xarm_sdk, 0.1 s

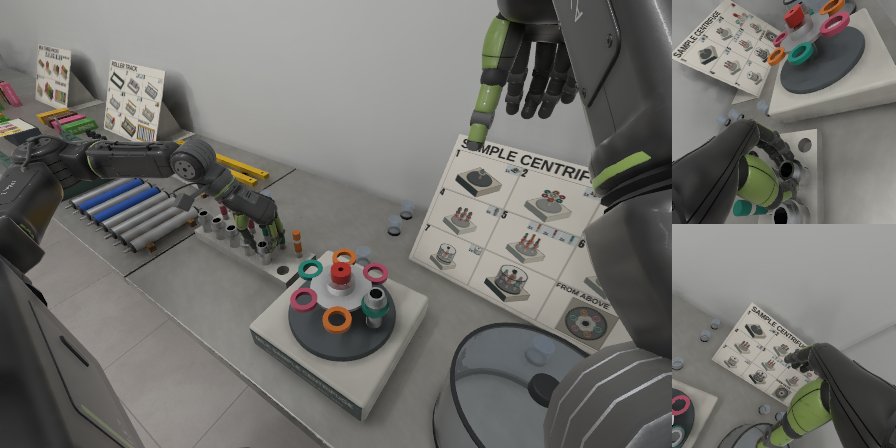R 520 -211 422, 0 0 -100, 100 0 0, 96, tips 15 -12 123, 21 106 124, 4 106 125, -13 107 122, -28 104 102. L 435 172 80, 0 0 -100, -60 80 0, 20, tips 15 -27 124, 24 -63 126, 6 -61 125, -10 -40 66, -21 -39 60. Base. Camera 164 -307 550, 57 54 -62, 67 -74 -3
right.set_servo_cartesian([520.4, -210.7, 421.8, -179.9, 0.1, 90.0])
right.set_gripper_position(850)
right.move_thumb(14.9, -12.0, 123.1)
right.move_index(21.1, 105.6, 124.2)
right.move_middle(3.9, 106.2, 125.3)
right.move_ring(-12.5, 106.7, 121.6)
right.move_little(-28.2, 104.4, 102.2)
left.set_servo_cartesian([435.3, 172.1, 79.6, -180.0, -0.1, -143.1])
left.set_gripper_position(177)
left.move_thumb(15.2, -26.6, 124.4)
left.move_index(23.8, -62.6, 125.5)
left.move_middle(6.1, -60.7, 125.5)
left.move_ring(-9.6, -39.9, 66.3)
left.move_little(-20.9, -38.7, 59.7)
base.move(0.0, 0.0, 0.0)

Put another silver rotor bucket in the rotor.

right.set_servo_cartesian([520.5, -210.7, 421.8, -179.9, 0.1, 90.0])
left.set_servo_cartesian([435.2, 172.3, 79.1, -180.0, -0.1, -143.1])
left.set_gripper_position(21)
left.move_thumb(16.2, -43.6, 119.4)
left.move_index(22.8, -55.6, 123.1)
left.move_middle(6.1, -54.5, 122.0)
left.move_ring(-9.6, -39.9, 63.8)
left.move_little(-20.9, -39.2, 57.2)
base.move(-0.1, 0.0, 0.0)
